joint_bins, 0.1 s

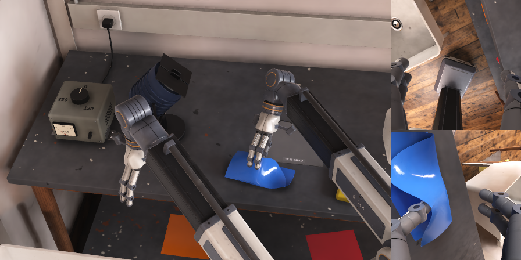R joints 12 89 219 31 -113 -124, 603 -172 86, -30 54 -78, -37 69 62, 65, tips 0 -42 145, 12 41 147, -12 41 147. L joints 2 110 181 0 -110 104, 615 189 259, 0 0 -100, 28 -96 0, 126, tips 0 75 145, 12 -74 147, -12 -74 147. Torso joints 664. Camera -282 581 1453, 59 -36 -73, -57 -82 -6

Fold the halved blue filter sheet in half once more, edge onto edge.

131 127 126 131 125 126 133 128 128 128 128 128 128 128 128 128 128 128 128 128 128 128 255 128 128 128 128 128 128 128 128 128 128
